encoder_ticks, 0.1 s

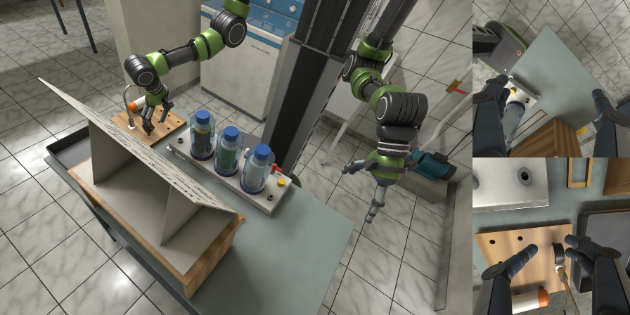R joints 15 12 71 -10 -111 -18, 489 -344 101, 18 -1 -98, 98 5 18, 42, tips 0 -30 146, 12 29 147, -12 29 146. L joints 24 -13 123 -10 -71 -164, 400 382 252, 0 0 -100, 77 64 0, 126, tips 0 75 145, 12 -73 147, -12 -73 147. Torso joints 828. Base. Camera 907 275 750, -57 -32 -76, -60 79 12
2218,2188,2856,1931,784,1838,42,0,-30,146,12,29,147,-12,29,146,2320,1902,3442,1930,1239,177,126,0,75,145,12,-73,147,-12,-73,147,828,0,0,2048

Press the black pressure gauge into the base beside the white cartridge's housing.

2237,2312,2645,1915,792,1834,43,0,-30,146,12,29,147,-12,30,146,2320,1902,3443,1930,1239,177,126,0,74,145,12,-73,147,-12,-73,147,828,0,0,2048
